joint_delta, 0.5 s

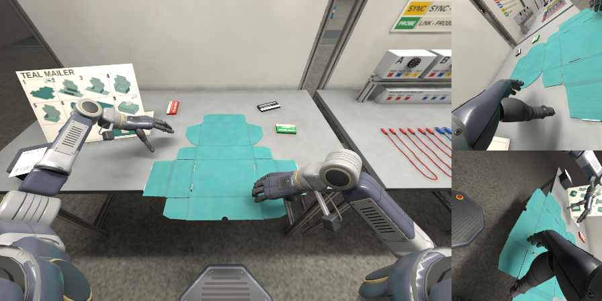R joints 72 52 -84 127 71 -86 -42, 345 -157 896, 20 -15 -97, 8 99 -14, 96, tips 15 -12 123, 21 106 124, 4 106 126, -13 107 122, -28 104 102. L joints 51 68 -63 57 99 -75 -64, 599 293 910, 10 -17 -98, -50 85 -19, 87, tips 59 -19 121, 23 -122 116, 4 -119 123, -13 -113 119, -29 -105 102. Torso joints 541. Base. Head 0 49. Camera 112 1 1400, 66 0 -75, 0 -100 0

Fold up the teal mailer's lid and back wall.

Rt500500500i500500500m500500500r500500500 L500500500499500500500441t497415453i503482485m501466479r496469478l489483485 B500500500 E500500
